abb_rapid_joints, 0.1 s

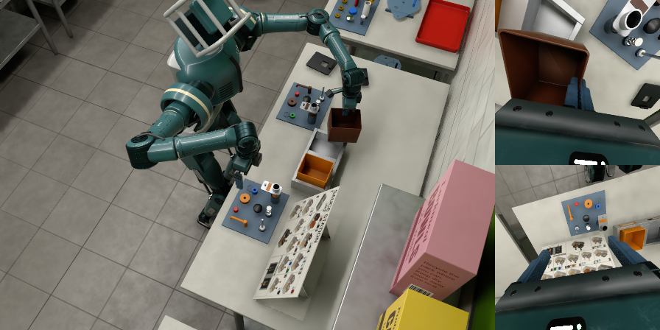R joints -6 118 25 117 -57 92 -145, 339 -341 384, 0 0 -100, 0 100 0, 110. L joints 87 33 -91 80 -92 87 -113, 540 178 179, 0 0 -100, -34 94 0, 3. Torso joints 443. Base. Camera 664 -1018 1679, -22 46 -86, 91 41 -2
T_ROB_R: MoveAbsJ [-5.9,117.9,25.1,116.5,-57.2,92.5,-145.0], vmax, fine, tool0;
T_ROB_R: g_MoveTo 110.0;
T_ROB_L: MoveAbsJ [86.9,33.2,-90.8,79.9,-92.2,87.2,-113.4], vmax, fine, tool0;
T_ROB_L: g_MoveTo 2.5;
Set_torso [443.2];
Set_base [0.0,0.0,0.0];

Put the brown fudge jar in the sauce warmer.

T_ROB_L: MoveAbsJ [86.6,32.9,-90.9,82.3,-92.6,86.6,-118.4], vmax, fine, tool0;
T_ROB_L: g_MoveTo 0.4;
